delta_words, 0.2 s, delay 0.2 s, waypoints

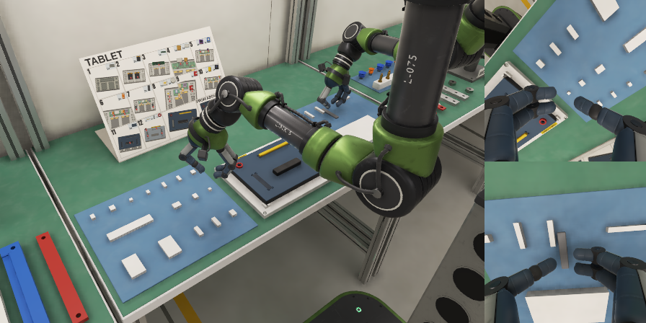R 315 693 1137, 1 100 0, 79 0 61, 22, tips 0 -20 130, 12 19 131, -12 19 131. L -67 621 704, 0 100 0, -99 0 17, 23, tips 0 20 129, 12 -20 130, -12 -20 131. Base. Camera 722, 1 64 77, 100 -2 0

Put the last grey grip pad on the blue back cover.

R down 25 near 1 tipaway 0 close 9t500505498i500496499m500495499 L right 0 tipaway 0 close 1t500501500i500500500m500500500 B500500500
